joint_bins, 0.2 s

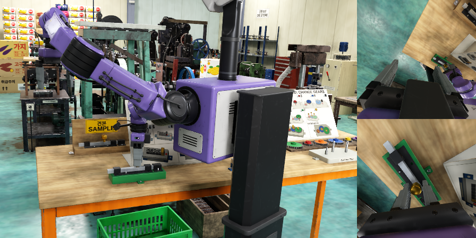R joints 76 -7 91 90 -67 -114 -92, 334 154 69, 0 0 -100, 73 -69 0, 33. L joints 162 59 36 89 -13 -130 64, 460 419 368, 0 0 -100, 0 -100 0, 94. Torso joints 771. Base. Camera -738 961 559, 71 -67 -23, -68 -73 5

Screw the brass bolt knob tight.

138 128 120 129 132 140 202 0 128 128 128 128 128 128 128 255 128 128 128 128
